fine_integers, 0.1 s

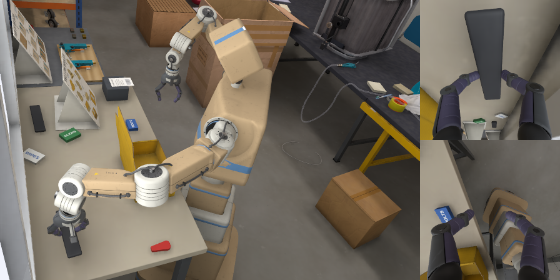R 318 -271 926, 0 0 -100, -94 -34 0, 59, tips 0 -38 146, 0 37 146. L 416 536 873, 16 -20 -97, 80 60 1, 37, tips 0 27 145, 0 -26 145. Base. Camera 42 1213 1942, 1 -78 -62, -96 -18 21
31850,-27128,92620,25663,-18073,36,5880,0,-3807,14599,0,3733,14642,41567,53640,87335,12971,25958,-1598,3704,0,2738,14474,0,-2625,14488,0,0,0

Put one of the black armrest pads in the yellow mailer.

31866,-27130,92615,25667,-18078,37,5926,0,-3860,14600,0,3728,14646,37456,52797,89633,13007,25979,-1744,2252,0,-170,13325,0,1417,12544,1,0,1
